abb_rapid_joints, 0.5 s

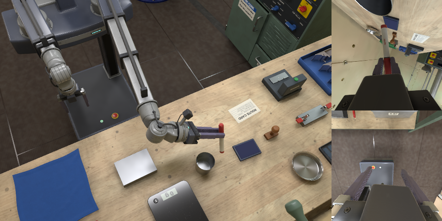R joints -4 2 6 0 -90 10, 458 -139 1, 0 0 -100, -9 -100 0, 80. L joints -7 187 195 -72 -79 -68, 899 290 167, 30 90 -30, -89 16 -42, 19. Torso joints 650. Camera 1190 -97 1072, -44 24 -86, 45 89 2
T_ROB_R: MoveAbsJ [-4.4,2.2,6.0,0.0,-89.9,9.5], vmax, fine, tool0;
T_ROB_R: g_MoveTo 80.0;
T_ROB_L: MoveAbsJ [-7.0,187.3,194.7,-72.0,-79.0,-67.6], vmax, fine, tool0;
T_ROB_L: g_MoveTo 18.8;
Set_torso [649.9];

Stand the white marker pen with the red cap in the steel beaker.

T_ROB_L: MoveAbsJ [-12.1,215.7,223.0,-78.7,-86.7,-84.7], vmax, fine, tool0;
T_ROB_L: g_MoveTo 0.0;
